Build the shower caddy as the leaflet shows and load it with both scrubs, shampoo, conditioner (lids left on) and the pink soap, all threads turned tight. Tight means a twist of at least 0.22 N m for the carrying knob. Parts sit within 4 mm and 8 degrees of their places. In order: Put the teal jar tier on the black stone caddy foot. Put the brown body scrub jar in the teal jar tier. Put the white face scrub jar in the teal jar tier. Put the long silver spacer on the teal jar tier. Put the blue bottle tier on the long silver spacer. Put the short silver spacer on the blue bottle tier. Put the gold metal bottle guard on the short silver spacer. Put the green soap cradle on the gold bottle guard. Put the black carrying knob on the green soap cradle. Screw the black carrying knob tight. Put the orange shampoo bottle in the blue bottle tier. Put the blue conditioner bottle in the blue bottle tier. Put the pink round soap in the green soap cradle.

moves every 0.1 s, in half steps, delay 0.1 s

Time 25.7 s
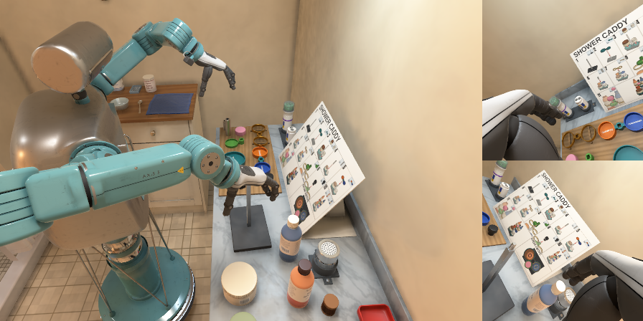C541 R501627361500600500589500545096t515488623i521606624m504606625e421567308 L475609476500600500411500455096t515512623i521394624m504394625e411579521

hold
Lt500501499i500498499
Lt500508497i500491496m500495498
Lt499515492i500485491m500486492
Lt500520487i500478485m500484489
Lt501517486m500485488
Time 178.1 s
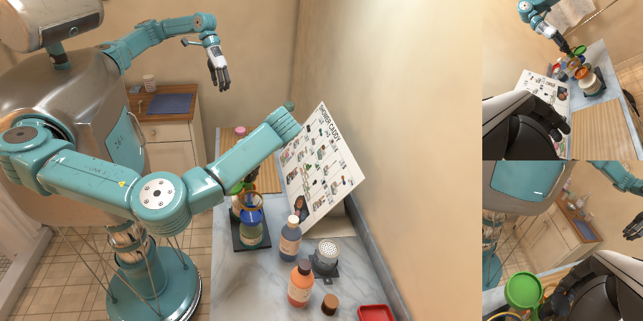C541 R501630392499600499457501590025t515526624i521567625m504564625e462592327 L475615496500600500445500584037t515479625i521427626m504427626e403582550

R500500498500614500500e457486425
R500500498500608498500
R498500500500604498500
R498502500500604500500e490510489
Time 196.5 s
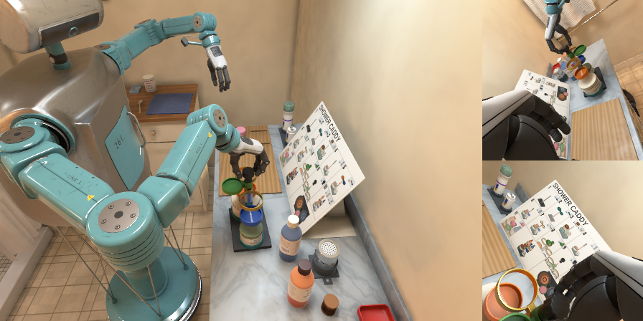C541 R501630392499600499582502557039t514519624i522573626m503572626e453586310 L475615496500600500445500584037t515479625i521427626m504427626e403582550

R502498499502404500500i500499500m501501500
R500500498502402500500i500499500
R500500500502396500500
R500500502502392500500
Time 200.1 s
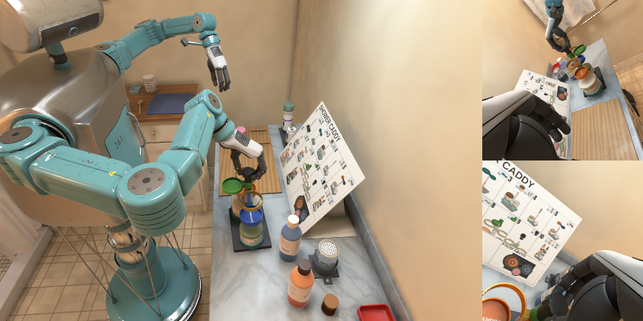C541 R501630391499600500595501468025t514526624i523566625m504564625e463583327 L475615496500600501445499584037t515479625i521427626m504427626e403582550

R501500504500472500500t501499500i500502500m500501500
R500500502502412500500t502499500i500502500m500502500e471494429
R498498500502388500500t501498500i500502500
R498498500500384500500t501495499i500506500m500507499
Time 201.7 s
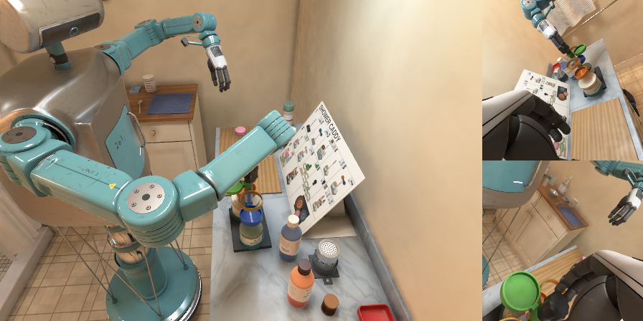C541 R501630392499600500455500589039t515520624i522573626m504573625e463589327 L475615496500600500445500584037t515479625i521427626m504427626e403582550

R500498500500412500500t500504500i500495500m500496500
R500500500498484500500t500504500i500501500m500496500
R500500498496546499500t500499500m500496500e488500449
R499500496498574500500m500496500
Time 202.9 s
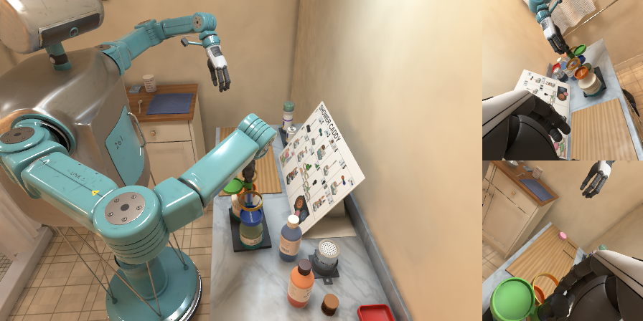C541 R501630392499600499509501600025t512526624i521568625m504565625e456586314 L475615496500600500445500584037t515479625i521427626m504427626e403582550

R500500500500578500500t508529490i498483494m500490496e481468477
R500498500500578500500t509532488i498481494m500488496
R500500500500580500500
R502500500500580500500
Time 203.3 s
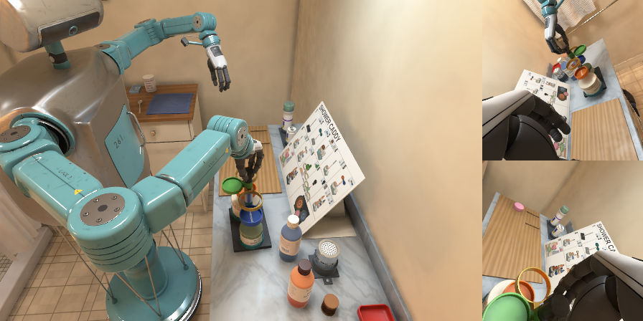C541 R501630392499600499559501580025t511527624i521567625m504566625e452580309 L475615496500600500445500584037t515479625i521427626m504427626e403582550

R502498500500572500500t512531488
R500500500500488500500
Rt515532488
hold
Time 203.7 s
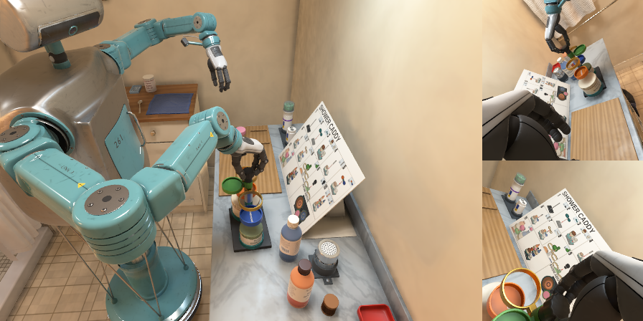C541 R501630392499600499577501564025t511527624i522567625m504565625e453579310 L475615496500600500445500584037t515479625i521427626m504427626e403582550

hold
Ri498480493m501490496
Rt508525492i499485495m501493497
Rt503509498i500495499m500497499
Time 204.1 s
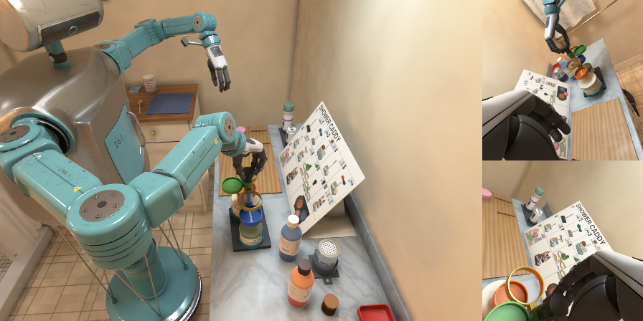C541 R501630392499600499576501565025t513527624i521567625m504564625e453579310 L475615496500600500445500584037t515479625i521427626m504427626e403582550

Rt500499500i501500500m500501500
Rt500499500i500501500m500501500
Rt500499500i500502500m500502500
Rt501499500i499502500m500502500
Rt501495500i499505500m500506500
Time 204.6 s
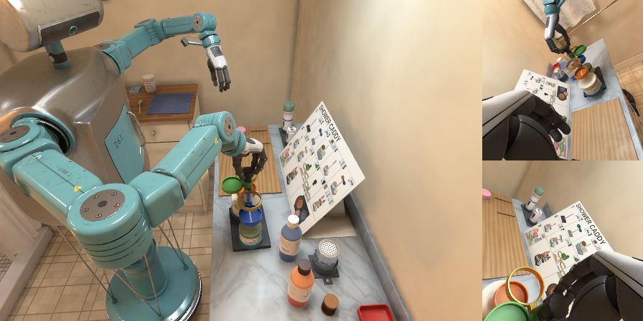C541 R501630392499600499576501565030t512524624i522570625m504567625e453579310 L475615496500600500445500584037t515479625i521427626m504427626e403582550

Rt502495500
Rt502498500i500502500
Ri500499500
Rt501498500i500501500m500503500
R500498500i500502500
R500496502
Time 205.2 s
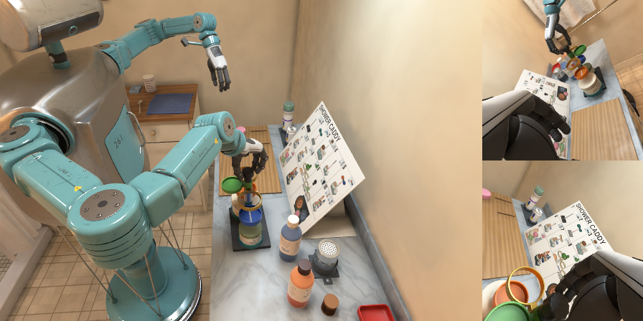C541 R501630392499600499576501565040t515519624i521574625m504574625e453579310 L475615496500600500445500584037t515479625i521427626m504427626e403582550

hold
hold
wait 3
R500500502
hold
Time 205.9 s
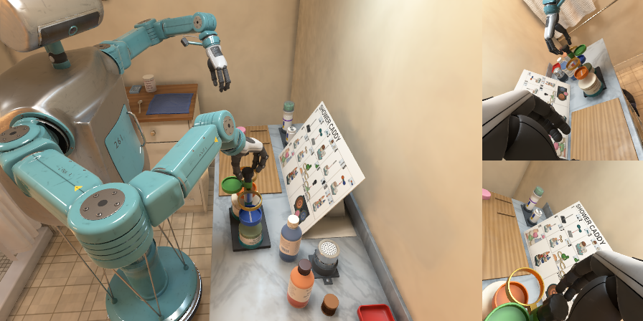C541 R501630392499600499576501565042t515518624i521575625m504575625e453579310 L475615496500600500445500584037t515479625i521427626m504427626e403582550

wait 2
Rt500505500i500495500m501495500
hold
Rt500505500i500495500m500495500
Rt500504500i500495500m500495500
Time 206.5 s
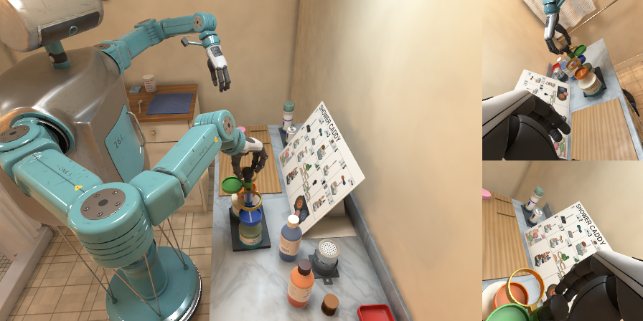C541 R501630392499600499576501565036t515521624i521572625m504571625e453579310 L475615496500600500445500584037t515479625i521427626m504427626e403582550

Rt500504500i500495500m500495500
Rt500499500i500495500m500495500
Rt501500500i500499500m500499500
Rt501514497i499492498m500496498
Rt502528492i499484495m500492497
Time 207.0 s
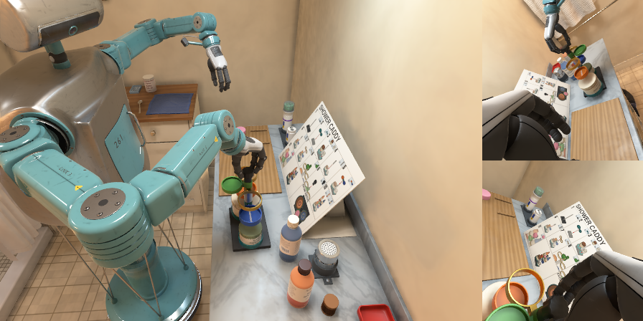C541 R501630392499600499576501565030t515522624i521567626m504566626e453579310 L475615496500600500445500584037t515479625i521427626m504427626e403582550

Rt503536486i499478491m500489495
Ri499478491
Rt504535486i499476491m501487495
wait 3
R500500500500502500500
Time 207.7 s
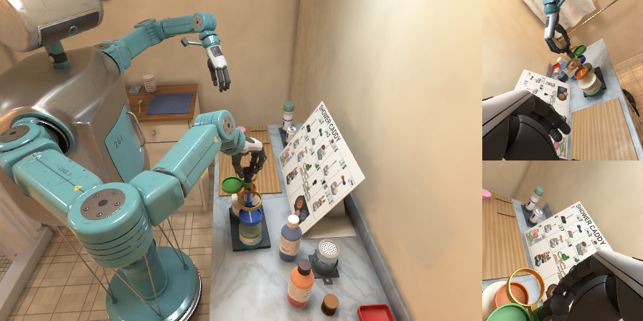C541 R500630392499600499576501565025t516526624i522566625m504565625e453579310 L475615496500600500445500584037t515479625i521427626m504427626e403582550

R500504500500512500500
R500508500500522500500
R500512500500528500500
R500514500500530500500
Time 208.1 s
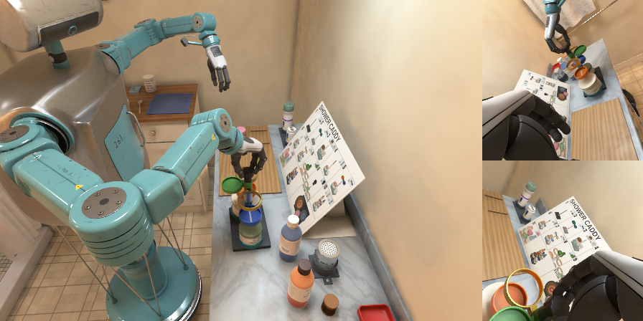C541 R500630393499600500582501557025t513526624i522565625m504566625e453579311 L475615496500600500445500584037t515479625i521427626m504427626e403582550

R500514498500530502500
R500514498498530501500
R501514496498530501500t510535486i498479492
R501514496500528502500
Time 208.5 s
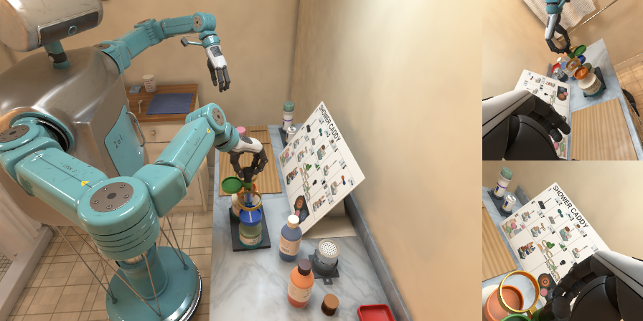C541 R500630393500600499592500539025t508526624i522564625m505566625e455579313 L475615496500600500445500584037t515479625i521427626m504427626e403582550

R501512496500520502500t514535486
hold
Rt517536486
hold
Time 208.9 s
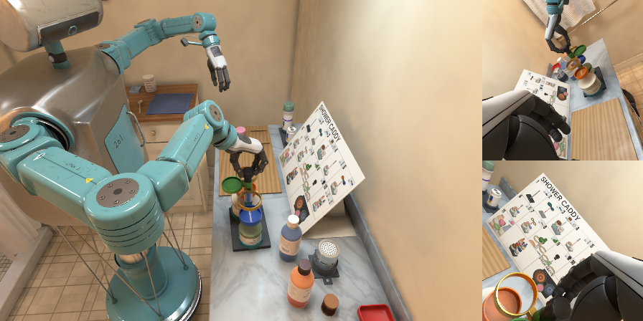C541 R500630393500600500596500530024t507526623i522563625m505567625e456579315 L475615496500600500445500584037t515479625i521427626m504427626e403582550

Rt518536486
hold
Rt519536485
R502500500500500500500
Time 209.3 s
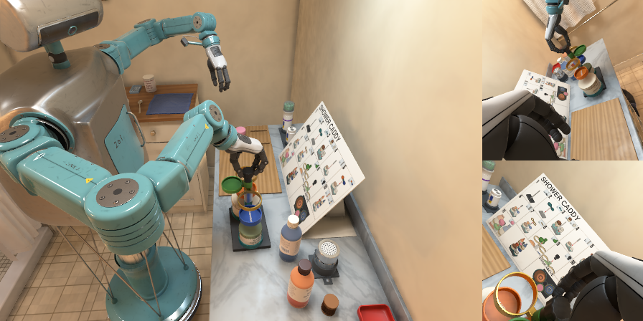C541 R500630393500600500595500530024t508526623i522564625m505566625e456579315 L475615496500600500445500584037t515479625i521427626m504427626e403582550

hold
Rt519537485
R500502500
R500500500500500500500t520537484
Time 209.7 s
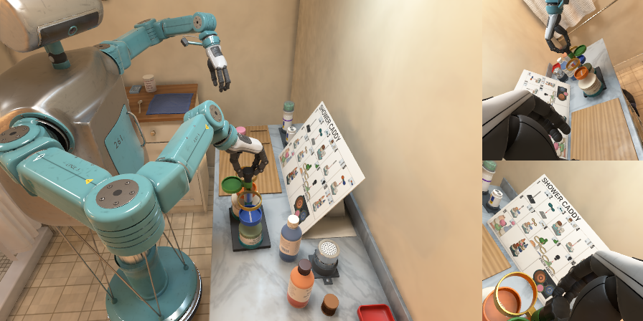C541 R500630393500600500595500531025t509526624i522564625m504566625e456579315 L475615496500600500445500584037t515479625i521427626m504427626e403582550

hold
hold
hold
Rt513527491i498484494m500490496
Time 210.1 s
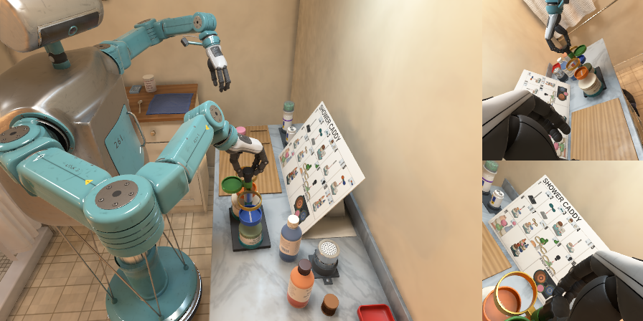C541 R500630393500600500595501532025t511526624i522564625m504566625e456579314 L475615496500600500445500584037t515479625i521427626m504427626e403582550

Rt504508499i499495499m500497499
Rt500499500i500501500m500501500
Rt500499500i500501500m500501500
Rt501499500i500502500m500502500
Rt501499500i500502500m500502500
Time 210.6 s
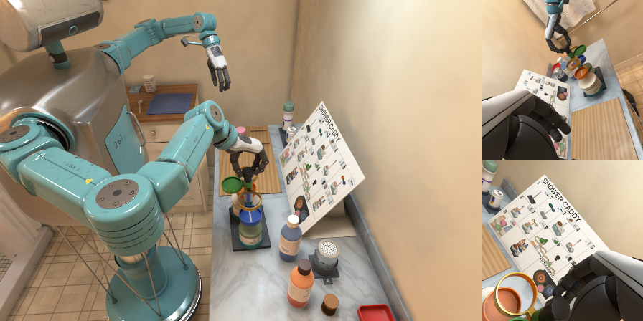C541 R500630393500600500595500531030t510523624i522566625m504568626e456579315 L475615496500600500445500584037t515479625i521427626m504427626e403582550

Rt502495500i500506500m500506500
Rt504492500i499509500m500508500
Rt504494500m500506500
Rt503498500
hold
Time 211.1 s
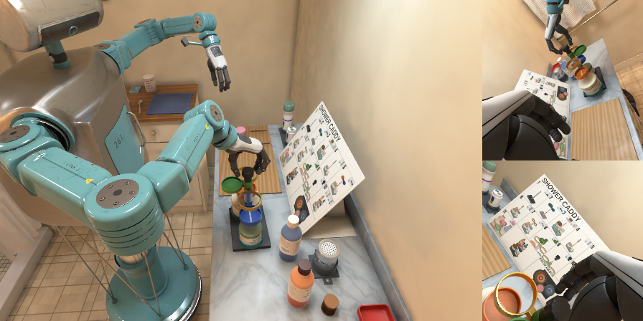C541 R500630393500600500595500531045t514516624i521575625m504576626e456579315 L475615496500600500445500584037t515479625i521427626m504427626e403582550

Rt501501500
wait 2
R501482494500504502500
R506466485498502501500
R520468455498498500500
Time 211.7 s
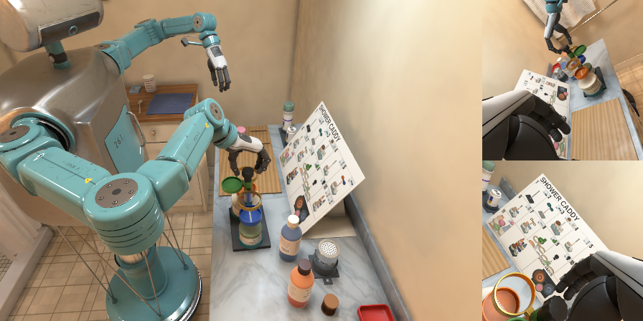C541 R501626392499600499595501530045t515517624i521576625m504576626e456577314 L475615496500600500445500584037t515479625i521427626m504427626e403582550

R532482423500494500500t500498500i500503500m500503500
R541494403502494500500t500492500i500509500m500508500
R544504400500494500500t500487500i500514500m500513500
R548512401500492500500t500488500i500512500m500512500e461508459
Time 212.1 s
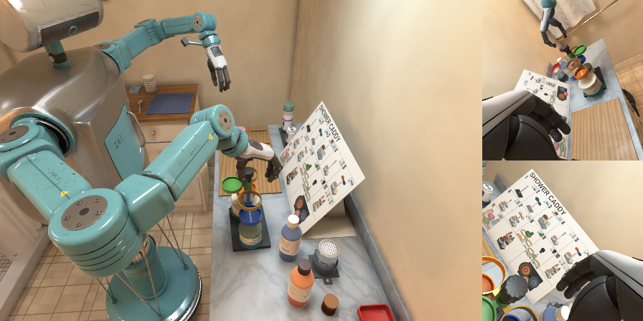C541 R507624376499600500594501533054t515513624i521582626m504581626e450578306 L475615496500600500445500584037t515479625i521427626m504427626e403582550

R549516403500492500500e465508466
R551522406500492498500e471510474
R552530408500492498500
R552534410498492500500
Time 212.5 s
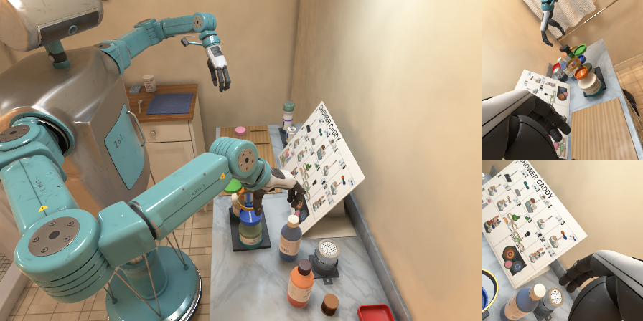C541 R519629354499600500592501539074t515503624i521591626m504591626e442581298 L475615496500600500445500584037t515479625i521427626m504427626e403581550

R554536411498492500500
R552540416500492498500
R546546425500492498500
R529552450498494500500
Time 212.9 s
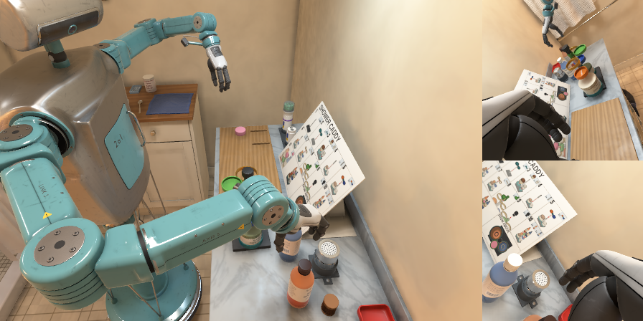C541 R529636338499600500590501544074t515503624i521591626m504591626e442584298 L475615496500600500445500584037t515479625i521427626m504427626e403581550

R512552476498496500500
R503534495
hold
hold
